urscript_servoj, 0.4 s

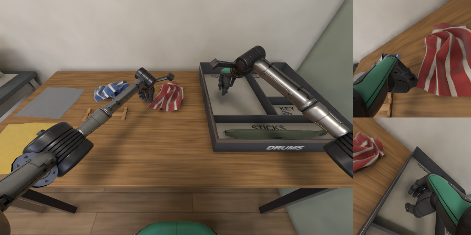R joints 61 36 -50 82 40 -71 33, 644 -209 142, 0 -1 -100, 100 0 0, 23, tips 15 27 124, 21 66 126, 4 65 125, -12 67 121, -27 68 110. L joints 60 12 -49 55 14 -68 54, 686 134 50, 2 0 -100, -95 -33 -2, 0, tips 13 -43 124, 21 -49 125, 5 -50 125, -13 -50 121, -27 -53 109. Torso joints 282. Base. Head 0 43. Camera 120 0 535, 67 0 -74, 0 -100 0
servoj([1.0648, 0.6327, -0.8666, 1.4288, 0.6970, -1.2435, 0.5825]) # right
rq_move(193) # right
set_thumb([0.015, 0.027, 0.124]) # right
set_index([0.021, 0.066, 0.126]) # right
set_middle([0.004, 0.065, 0.125]) # right
set_ring([-0.012, 0.067, 0.121]) # right
set_little([-0.027, 0.068, 0.110]) # right
servoj([1.0407, 0.2035, -0.8579, 0.9681, 0.2469, -1.1929, 0.9416]) # left
rq_move(255) # left
set_thumb([0.013, -0.043, 0.124]) # left
set_index([0.021, -0.049, 0.125]) # left
set_middle([0.005, -0.050, 0.125]) # left
set_ring([-0.013, -0.050, 0.121]) # left
set_little([-0.027, -0.053, 0.109]) # left
set_torso([0.282])
set_base([0.000, 0.000, 0.0000])
set_head([-0.0010, 0.7491])

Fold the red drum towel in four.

set_thumb([0.015, 0.027, 0.125]) # right
set_index([0.021, 0.066, 0.125]) # right
set_ring([-0.012, 0.066, 0.121]) # right
servoj([1.0442, 0.1830, -0.8634, 0.9354, 0.2262, -1.1788, 0.9686]) # left
rq_move(199) # left
set_thumb([0.015, -0.025, 0.125]) # left
set_index([0.022, -0.068, 0.126]) # left
set_middle([0.003, -0.067, 0.126]) # left
set_ring([-0.013, -0.068, 0.122]) # left
set_little([-0.028, -0.071, 0.110]) # left
